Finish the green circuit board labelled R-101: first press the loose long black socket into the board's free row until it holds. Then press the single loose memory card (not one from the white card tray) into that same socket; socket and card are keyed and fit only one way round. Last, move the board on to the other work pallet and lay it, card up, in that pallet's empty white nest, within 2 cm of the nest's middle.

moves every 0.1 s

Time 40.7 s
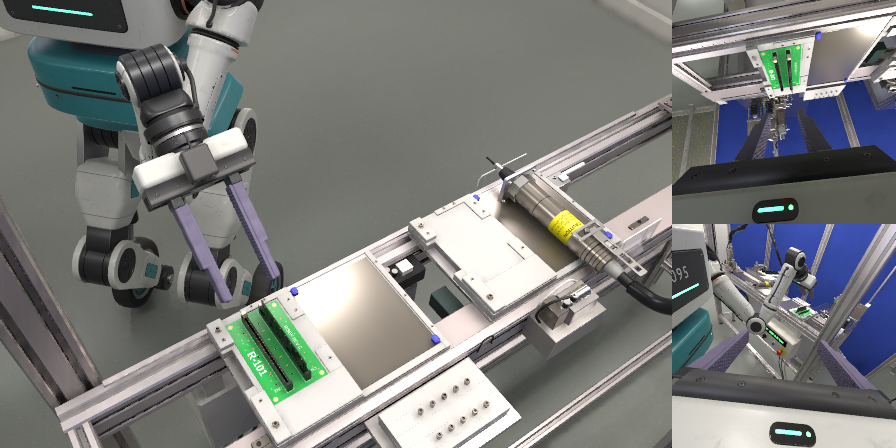C549 R366635428589534471473490404128e288675486 L479652359543561434584500554050e440679433

hold
hold
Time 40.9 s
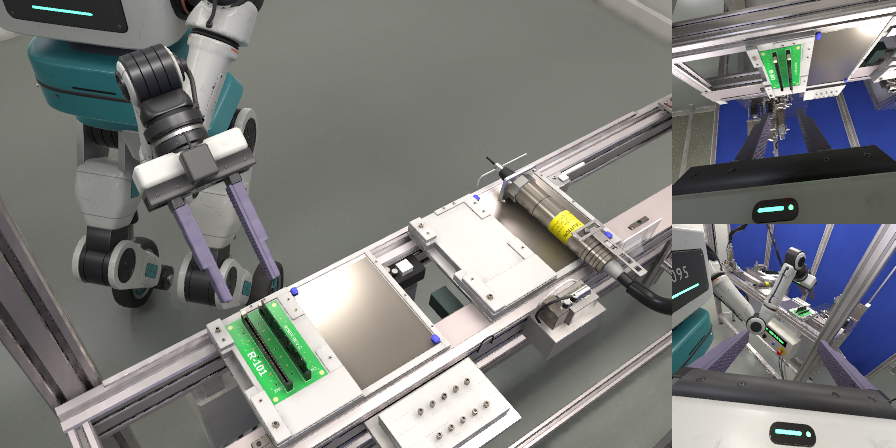C549 R366635428589534471473490404128e288675486 L479652359543561434584500554050e440679433

done
